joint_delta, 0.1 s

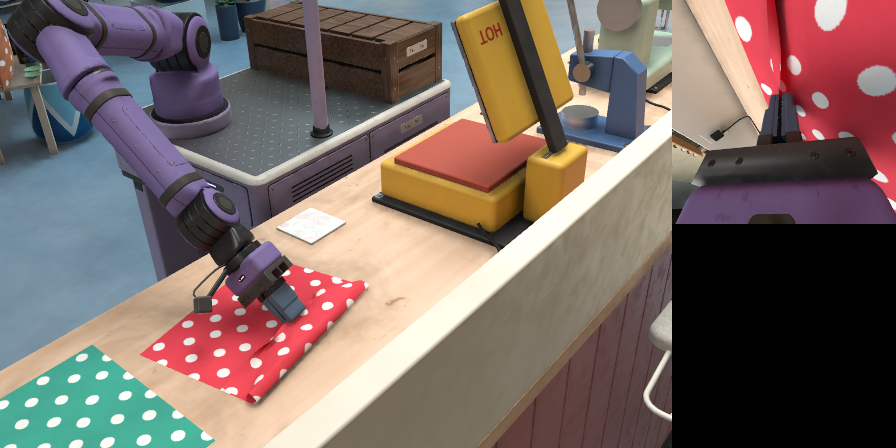R joints -27 66 45 93 4 2 24, 575 619 24, -13 73 -67, 12 -66 -74, 2. Camera 1122 1282 680, -61 -61 -51, -68 73 -7

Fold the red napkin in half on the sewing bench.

R538493515541492490489501
